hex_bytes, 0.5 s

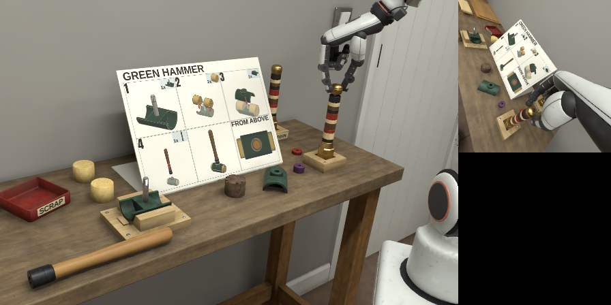R 304 329 1227, 0 100 0, -95 0 31, 5, tips 4 45 177, 38 80 179, 9 63 99, -14 59 89, -30 58 80. Base. Camera 561, 3 41 91, 100 -7 0

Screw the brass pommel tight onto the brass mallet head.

800800800800800800FFF87E7E47ED77E8267FA800800800800800800800800800800800800
